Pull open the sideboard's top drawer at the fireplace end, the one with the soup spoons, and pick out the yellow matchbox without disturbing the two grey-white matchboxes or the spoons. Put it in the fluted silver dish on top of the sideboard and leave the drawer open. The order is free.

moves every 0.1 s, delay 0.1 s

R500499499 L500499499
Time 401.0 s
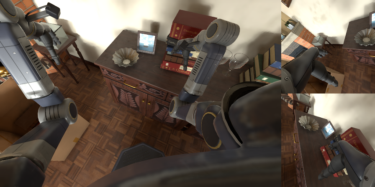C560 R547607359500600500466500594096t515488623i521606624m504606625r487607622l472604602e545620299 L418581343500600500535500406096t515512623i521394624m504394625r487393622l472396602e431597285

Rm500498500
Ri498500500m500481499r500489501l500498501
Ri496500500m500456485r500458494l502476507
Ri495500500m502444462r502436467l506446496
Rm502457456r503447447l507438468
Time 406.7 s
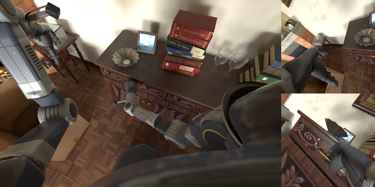C560 R480683371497577564496436577008t515531624i515564625m506543574r490540566l478539559e540629274 L418581343500600500535500406096t515512623i521394624m504394625r487393622l472396602e431597285

Rt500504500i500496500
Rt500504500i500496500
hold
Rt500503500i500501500
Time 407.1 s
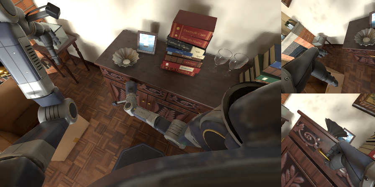C560 R480683371497577564496436577000t515536624i516560626m506544574r490540566l478539560e540629274 L418581343500600500535500406096t515512623i521394624m504394625r487393622l472396602e431597285

Rt499500500i500498500
Rt501509497i502488496m500500498r500500499l501500499
Rt501516494i503481493m500500497r500500497l501500497
R498500495t501515494i503483493m500500497
R494499487t501516494i503482493m500500497r500500497
R489499475t501518492i504479491m500500497r500500497l501500497
R483499464t502521491i505476489m500500497
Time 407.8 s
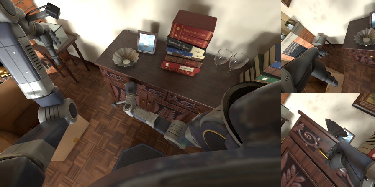C560 R479683369497577564496436577000t516539623i516558625m506544571r490540563l479539557e540629273 L418581343500600500535500406096t515512623i521394624m504394625r487393622l472396602e431597284

R480499457t502524489i505473487m500500497r500500497
R478498454t502526487i506470484m500500497r500500497l500500498
R478498453t503529485i507469483m500500497l500500498
R478498453t503530484i507468482m500500497r500501498l500501498
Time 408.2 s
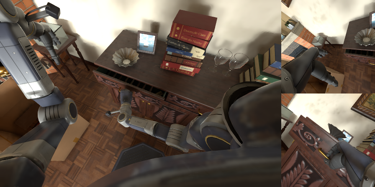C560 R471684352497577564496436577000t516540623i516556625m506544568r490540560l479539554e540629270 L418581343500600500535500406096t515512623i521394624m504394625r487393622l472396602e431597285

R478498454m500500497
R478498454
R478498454t502529485m500501498r499501499l500501499
R478498454
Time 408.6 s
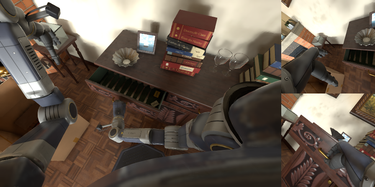C560 R461684330497576564496436576000t517541623i516556625m506544564r491541558l479540552e534629270 L418581343500600500535500406096t515512623i521394624m504394625r487393622l472396602e431597285

R479498455
R479498457r500501499l500501499
R483498464
R488498474
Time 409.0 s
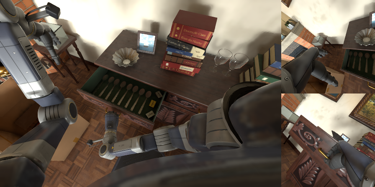C560 R453684313497576565496435576000t517541623i516556625m506545563r490541557l479541551e525627269 L418581343500600500535500406096t515512623i521394624m504394625r487393622l472396602e431597285

R493498485r500502499
hold
R499498498
hold
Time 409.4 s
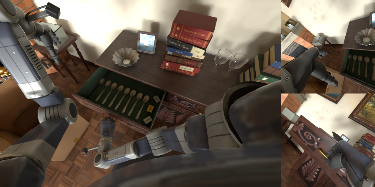C560 R450684306497576564496436576000t517540623i516555625m506545563r490543556l478542551e520625267 L418581343500600500535500406096t515512623i521394624m504394625r487393622l472396602e431597285

hold
Rt500516494i503484493
Rt500501500i500499500
Rt500499500i500501500
Rt501498500i500502500
Rt501498499i500503499
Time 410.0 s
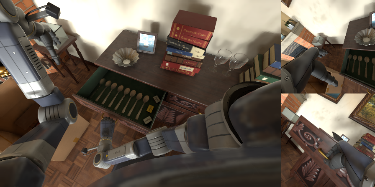C560 R449683306497577564496436576000t517538624i516558625m507545563r490543556l478542551e520625268 L418581343500600500535500406096t515512623i521394624m504394625r487393622l472396602e431597285

Rt500493500i499507500m500500502r500499502l500499501
Rt499491500i499508500m500498506r500496504l500498505
Rt498493501i499505501m500499504r500499505l500499504
Rm500499507r500499503l501498504
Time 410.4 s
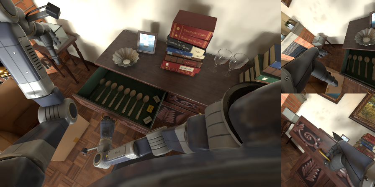C560 R449683306496577564496436576008t517532624i515564625m507545565r490542557l478541552e520625268 L418581343500600500535500406096t515512623i521394624m504394625r487393622l472396602e431597285

Rm500500505r500501505l501499504
R501496497t499499500i500501500m500500505l501499504
R502490492
R502482488t500496500i500503500m500500502r500500502
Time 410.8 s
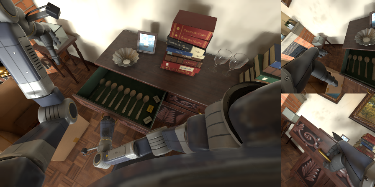C560 R449683305497577564496436577012t515528625i515566626m507544572r490541563l479539558e520626268 L418581343500600500535500406096t515512623i521394624m504394625r487393622l472396602e431597285

R502473487499499500500i500503500l500500501
R502466490498497500500t500494500i500505500r500499501
R503462494497497500500t500496500r500499501
R506461497496496499500t500495500i500505500
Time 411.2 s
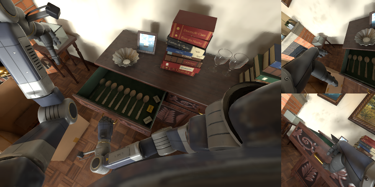C560 R450672301495578563494437578018t515524625i515570626m507544574r490541565l479539559e527628268 L418581343500600500535500406096t515512623i521394624m504394625r487393622l472396602e431597285

R511461500495493498500
R519468504494490496500t500496500i500504500
R526480509493488494500
R531491513493487493500
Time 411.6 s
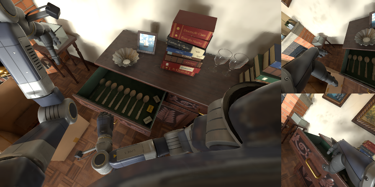C560 R455656300492583555483445582025t515519625i515575626m507544574r490540566l479539559e541630266 L418581343500600500535500406096t515512623i521394624m504394625r487393622l472396602e431597285

R533500514494486492500
R533505514494486492500
R533507515493486492500
R533507515493486492500
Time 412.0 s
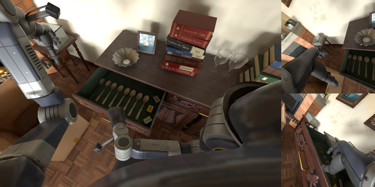C560 R468655306493590543460458581027t515517624i515576626m507544574r490540566l479539559e561628254 L418581343500600500535500406096t515512623i521394624m504394625r487393622l472396602e431597285

R532507514494486492500
R532507514494486492500e520490486
R532507515493486492500
R532507514493486492500
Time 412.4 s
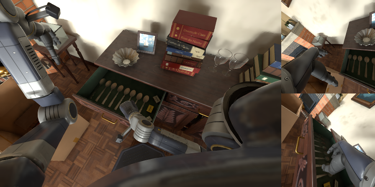C560 R483659313496595532439473574027t515517624i515576626m507544574r490540566l479539559e573623245 L418581344500600500535500406096t515512623i521394624m504394625r487393622l472396602e431597285

R532507514493486492500
R532508514493486492500
R531508514493486492500
R530508513493487492500e501502511
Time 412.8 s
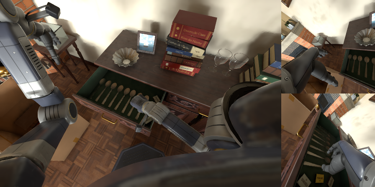C560 R498662319502598521422489561027t515517624i515576626m507544574r490540566l479539559e577621244 L418581344500600500535500406096t515512623i521394624m504394625r487393622l472396602e431597285

R528506513494488493500
R523505510495490494500
R515503506497493496500
R508502503499496498500
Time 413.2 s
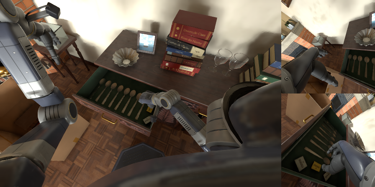C560 R510665325510599513411503546027t515517624i515576626m507544574r490540566l479539559e576622248 L418581343500600500535500406096t515512623i521394624m504394625r487393622l472396602e430597285

R504501501
hold
hold
hold
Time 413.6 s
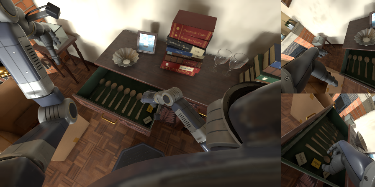C560 R512666326511599512410505543027t515517624i515576626m507544574r490540566l479539559e576623249 L418581343500600500535500406096t515512623i521394624m504394625r487393622l472396602e431597285

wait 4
R502503500499503500500
R504507501499507500500
R506515504500512499500
R508523506500514499500
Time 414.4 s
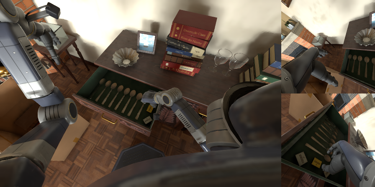C560 R513667326512599511412505548027t515517624i515576626m507544574r490540566l479539559e576623248 L418581343500600500535500406096t515512623i521394624m504394625r487393622l472396602e431597285

R507532505500510500500
R504537504
R502535503
R501529501
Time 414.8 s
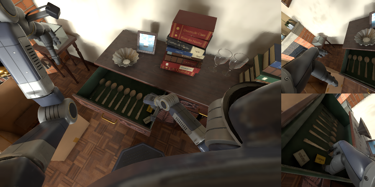C560 R516681329514599508420506560027t515517624i515576626m507544574r490540566l479539559e574623247 L418581343500600500535500406096t515512623i521394624m504394625r487393622l472396602e431597285

R501521500501500500500
R500513499
R500506499
R500502499
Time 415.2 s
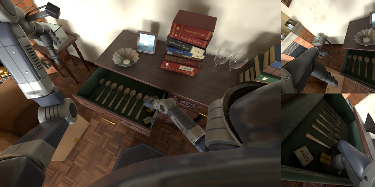C560 R516691329514599509420506560027t515517624i515576626m507544574r490540566l479539559e573624248 L418581343500600500535500406096t515512623i521394624m504394625r487393622l472396602e431597285

hold
hold
hold
Rt500506500i500494500
hold
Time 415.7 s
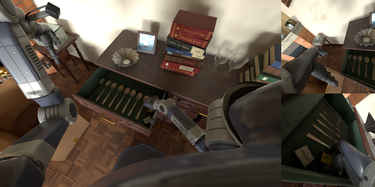C560 R516692329514599509420506560027t515517624i515576626m507544574r490540566l479539559e573624248 L418581343500600500535500406096t515512623i521394624m504394625r487393622l472396602e431597285

Rt500506500i500494500
Rt500502500
Rt500504499i500494499
Rt501509498i501490498m500500497r500500497l500500498
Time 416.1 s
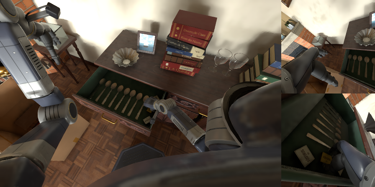C560 R516692329514599509420506560021t515522625i515572626m507544574r490540566l479539559e573624248 L418581343500600500535500406096t515512623i521394624m504394625r487393622l472396602e431597285

Rt501512497i502487497l501500497
Rm500500497
R500494499t500512498i501487497m500500497r500500497l501501497e503499502
R500485499m500500497
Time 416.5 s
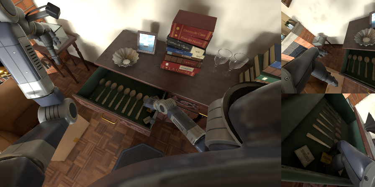C560 R516692329514599509420506560018t515523624i516570626m507544571r490540563l479539557e573624248 L418581343500600500535500406096t515512623i521394624m504394625r487393622l472396602e431597285

R500473498m500500497r500500497l500500498
R499460497m500500497r500500497l500500498
R498451496
R498447495m500500497r500501497l500501498
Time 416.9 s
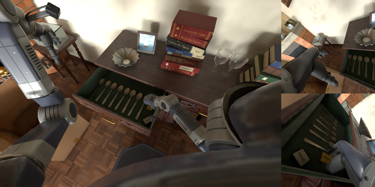C560 R516678329514599509420505560019t515523624i514570625m507544567r491540559l479540554e575623247 L418581343500600500535500406096t515512623i521394624m504394625r487393622l472396602e430597285

R497446497
R494446502m500500497l500501498
R489452513502500499500m500501498r499501499
R483462527504500497500
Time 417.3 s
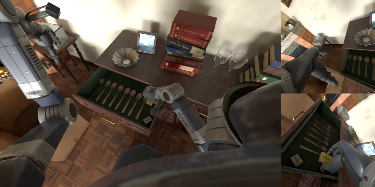C560 R514654329514599510420505560019t515523624i514570625m507544564r491541557l479541552e570625248 L418581343500600500535500406096t515512623i521394624m504394625r487393622l472396602e430597285

R479472537504500497500
R476479542504500497500r500501499l500501499
R476484545505500497500
R476487546506500497500e438487529
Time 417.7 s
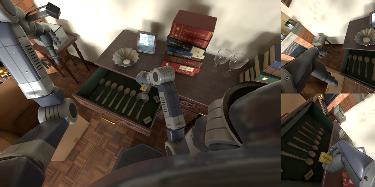C560 R504642349518597517420505560019t515523624i514570625m507545563r490542556l478542551e531629263 L418581343500600500535500406096t515512623i521394624m504394625r487393622l472396602e431597285

R476490546507499497500e450483528
R476492547506499498500
R476494548506500498500
R476496548507500497500
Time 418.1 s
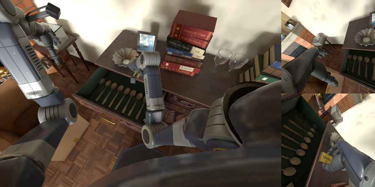C560 R494639368521595523420503560019t515523624i514570625m507545563r490542556l478542551e515623273 L418581343500600500535500406096t515512623i521394624m504394625r487393622l472396602e431597285

R476497547507500497500
R476497547507500498500
R476498546506500498500e484476530
R477498543506500498500
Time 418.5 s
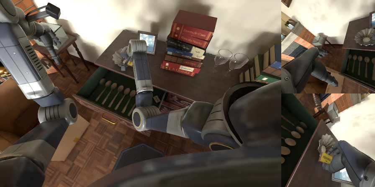C560 R484637389526592531420502560019t515523624i514570625m507545563r490542556l478542551e506614286 L418581343500600500535500406096t515512623i521394624m504394625r487393622l472396602e431597285

R482498535505499499500
R489499523504499499500
R494500512503500500500
R497500505
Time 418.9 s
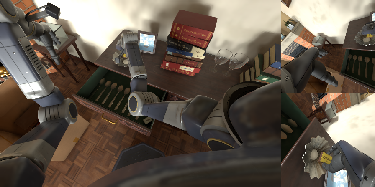C560 R477636403528589536420501560019t515523624i514570625m507545563r490542556l478542551e502604297 L418581343500600500535500406096t515512623i521394624m504394625r487393622l472396602e431597284

hold
R500500500501500500500
hold
Rt499512497r500501500
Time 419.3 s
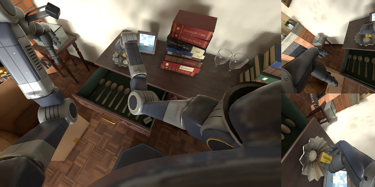C560 R476637404528589537420500560019t515523624i514570625m507545563r490542556l478542551e502604298 L418581343500600500535500406096t515512623i521394624m504394625r487393622l472396602e431597285

hold
R500503499
R499510501
R498519504
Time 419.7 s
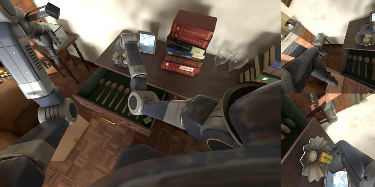C560 R476638404527589537420500560019t514523624i514570625m507545563r490543556l478542550e503604298 L418581343500600500535500406096t515512623i521394624m504394625r487393622l472396602e431597285

R496528507
R496529506
R498524503
R499518501
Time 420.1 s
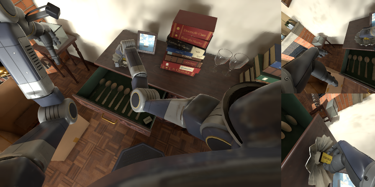C560 R474651407528589537420500560019t514523624i514570625m507545563r490543556l478542550e505604301 L418581343500600500535500406096t515512623i521394624m504394625r487393622l472396602e431597284

R501513499
R501507499
hold
R500500499
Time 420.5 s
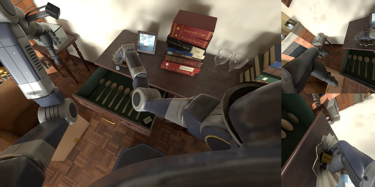C560 R474655408528589537420500560019t513523624i514570625m507545563r490543556l478542550e506604302 L418581343500600500535500406096t515512623i521394624m504394625r487393622l472396602e431597285

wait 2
Rt501506499i501494499
R501499499501499500500t501500500i500499500
R501497499t500498500i500502500
R500494499500500500500t499500500i500501500
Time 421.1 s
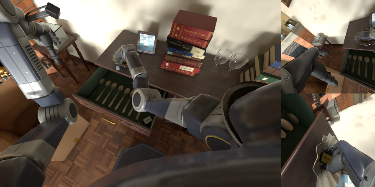C560 R474655408527588538419500559021t514522624i514571626m507545563r490543556l478542550e506604301 L418581343500600500535500406096t515512623i521394624m504394625r487393622l472396602e431597285

R500486499t499499500i500501500
R501478498e493495500
R503471495t501491500i500509500m500499503r500498502l500499502
R505465490t501497500i500504500m500499505r500497503l500498503
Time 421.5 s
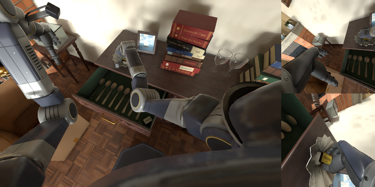C560 R474646407527589538419500559024t513520624i514574626m507544564r490543556l478542551e504604300 L418581343500600500535500406096t515512623i521394624m504394625r487393622l472396602e431597285

R510463479t502490500i501510500m500500506r500498506l500499503
R516465469t501498500i501502500m499500506r500499505l501499505
R518468465t501492500i501507500m499500506
R517471466t500498500i500502500r500500502e498509482
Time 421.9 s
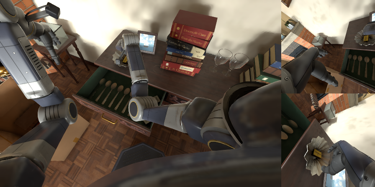C560 R479632397527588538419499559034t514513624i515581626m506544570r490540562l478540555e503607294 L418581343500600500535500406096t515512623i521394624m504394625r487393622l472396602e431597285

R513478474t501495500i500505500r500500502l500500502
R508486483m500500501r500500502l500500502
R504494492t500497500r500500502
Rr500500502
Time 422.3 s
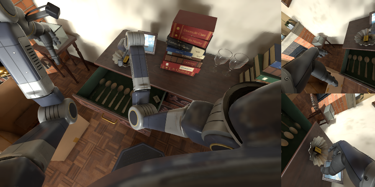C560 R483624388527588538419499559041t515508624i515586626m506544574r490540564l478540558e503611287 L418581343500600500535500406096t515512623i521394624m504394625r487393622l472396602e431597285

Rl500500501
R501499499
Rl500499501
R501499499
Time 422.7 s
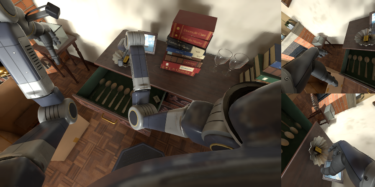C560 R484624387527589537419500559043t515507624i515586626m506544574r490540566l478540559e503611287 L418581343500600500535500406096t515512623i521394624m504394625r487393622l472396602e431597285

hold
hold
hold
hold
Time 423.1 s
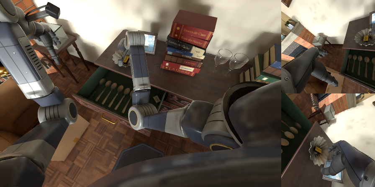C560 R484624387527589537420500559043t515507624i515586626m506544574r490540566l478539560e503611287 L418581343500600500535500406096t515512623i521394624m504394625r487393622l472396602e431597285

done
